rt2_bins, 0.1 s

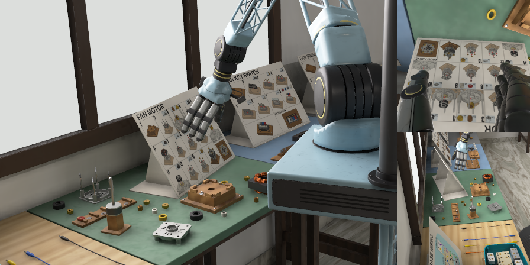R 637 -482 981, 37 -3 -93, 7 100 0, 152, tips 0 -92 176, 30 90 178, 0 90 178, -30 90 178. Base. Camera -184 1257 1524, 42 -86 -29, -90 -42 -6

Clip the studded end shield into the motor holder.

0 127 139 131 129 133 126 0 128 128 128 128 128 128 128 128 128 128 128 128 128 128 128
